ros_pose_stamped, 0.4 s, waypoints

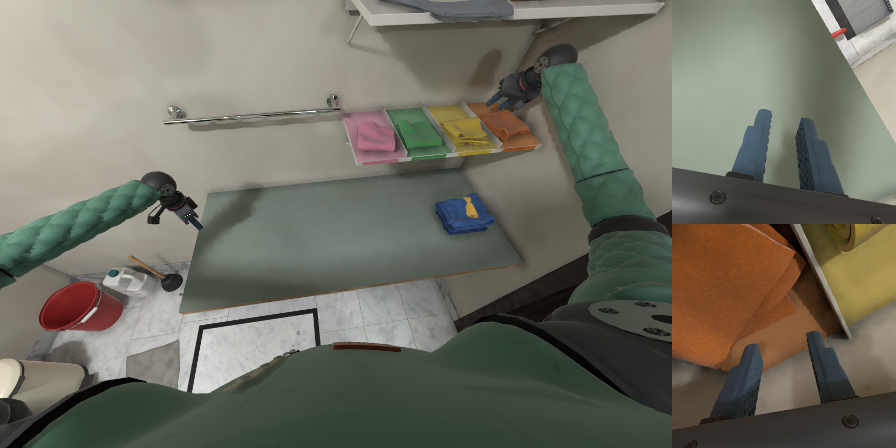R 873 -722 1181, 57 -2 -82, 30 94 18, 38. L 700 439 901, 0 -5 -100, 77 64 -3, 22. Base. Head -9 54. Camera 135 -12 1603, 57 -9 -82, -15 -99 0
right_pose: {position: {x: 0.8731, y: -0.7218, z: 1.1807}, orientation: {x: 0.173, y: 0.938, z: 0.044, w: 0.296}}
right_gripper: {position: 0.0381}
left_pose: {position: {x: 0.6998, y: 0.4385, z: 0.9013}, orientation: {x: 0.424, y: 0.905, z: -0.023, w: 0.011}}
left_gripper: {position: 0.0224}
base: {forward: 0.0000, left: 0.0000, turn_left: 0.000}
head: {pan: -0.151, tilt: 0.949}

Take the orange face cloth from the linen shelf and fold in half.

right_pose: {position: {x: 0.8932, y: -0.7239, z: 1.1653}, orientation: {x: 0.089, y: 0.956, z: 0.003, w: 0.281}}
left_pose: {position: {x: 0.6999, y: 0.4389, z: 0.9011}, orientation: {x: 0.424, y: 0.905, z: -0.024, w: 0.012}}
base: {forward: -0.0001, left: 0.0000, turn_left: 0.000}
head: {pan: -0.152, tilt: 0.947}
